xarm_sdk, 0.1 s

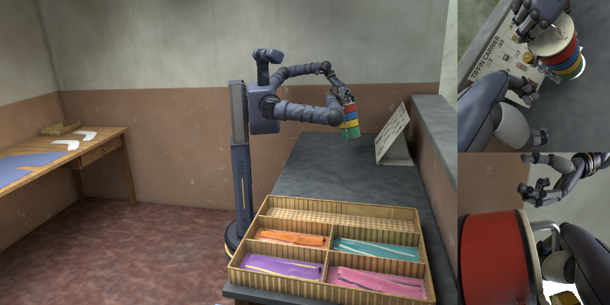R 603 78 1097, 93 14 -33, 0 93 37, 0, tips 15 67 113, 21 45 123, 5 37 117, -10 42 58, -22 41 53. L 541 242 1080, 0 0 -100, -57 82 0, 46, tips 15 -16 124, 23 -77 126, 6 -77 125, -10 -40 66, -22 -39 59. Base. Camera -105 -2141 1630, -4 94 -34, 100 1 -8
right.set_servo_cartesian([602.8, 78.4, 1097.2, 132.0, 60.2, 136.3])
right.set_gripper_position(0)
right.move_thumb(14.6, 67.0, 112.8)
right.move_index(21.1, 44.6, 122.8)
right.move_middle(5.0, 37.5, 117.0)
right.move_ring(-10.0, 42.2, 57.7)
right.move_little(-22.2, 41.3, 52.8)
left.set_servo_cartesian([540.7, 241.9, 1080.3, -180.0, -0.3, -145.3])
left.set_gripper_position(407)
left.move_thumb(15.4, -16.2, 124.2)
left.move_index(23.4, -76.9, 125.6)
left.move_middle(6.4, -77.4, 125.3)
left.move_ring(-10.3, -39.8, 65.8)
left.move_little(-21.9, -38.9, 59.3)
base.move(0.0, 0.0, 0.0)

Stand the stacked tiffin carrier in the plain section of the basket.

right.set_servo_cartesian([600.5, 78.3, 1102.5, 134.9, 60.2, 138.8])
right.move_thumb(19.3, 77.5, 104.9)
right.move_index(18.2, 31.3, 115.7)
right.move_middle(4.2, 33.2, 114.9)
right.move_ring(-10.0, 43.2, 56.6)
right.move_little(-21.3, 41.3, 51.6)
left.set_servo_cartesian([539.0, 241.8, 1081.4, -179.9, -0.2, -145.3])
left.set_gripper_position(406)
left.move_thumb(15.4, -16.3, 124.2)
left.move_index(23.3, -76.7, 125.5)
left.move_middle(6.4, -77.8, 125.4)
left.move_ring(-10.4, -40.0, 65.7)
left.move_little(-21.3, -38.9, 59.3)
